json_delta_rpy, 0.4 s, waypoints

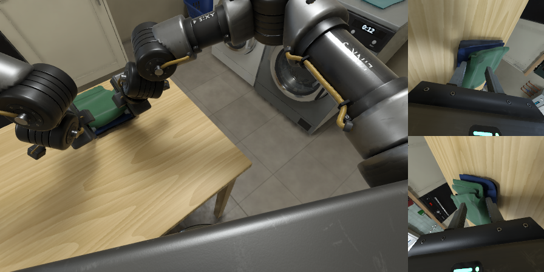R 570 140 65, 47 46 -75, -69 -35 -64, 44. L 516 245 67, 64 12 -76, 69 35 64, 44. Base. Head -12 58. Camera 118 -14 531, 52 -11 -85, -21 -98 0

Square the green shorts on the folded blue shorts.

{"right": {"position": {"x": -2.7, "y": -1.6, "z": 3.5}, "rotation": {"roll": -1.0, "pitch": 1.6, "yaw": 0.0}, "grip": 0.46}, "left": {"position": {"x": -2.5, "y": -1.7, "z": 2.9}, "rotation": {"roll": -1.0, "pitch": 1.5, "yaw": 0.0}, "grip": 0.46}, "base": {"forward": 0.1, "left": 0.0, "turn_left": 0.0}}
